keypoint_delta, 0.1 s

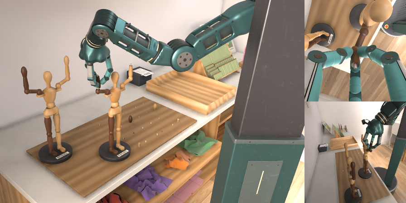R -163 427 963, 5 98 19, 71 10 -70, 10, tips 0 -13 151, 11 6 153, -12 7 152. Base. Camera 785, 3 46 89, 100 -6 0

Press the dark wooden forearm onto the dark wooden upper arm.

R500505500507501493492499507t500512493i487487491m511490493 B500500500
